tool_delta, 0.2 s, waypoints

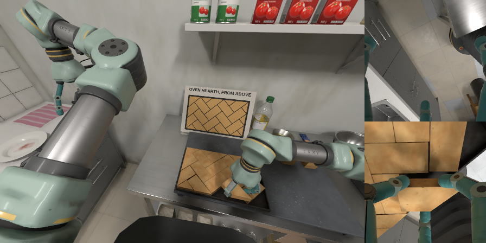R 209 507 230, 0 100 0, 2 0 -100, 56, tips 0 -34 146, 29 13 145, -37 21 147. L -364 251 430, 0 100 0, 99 0 -14, 142, tips 0 82 147, 71 -41 147, -71 -41 147. Base. Camera 630, 0 63 78, 100 0 0

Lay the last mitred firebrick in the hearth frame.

R500501505500500500485t500506498i491500498m515490496 L500500500 B500500500
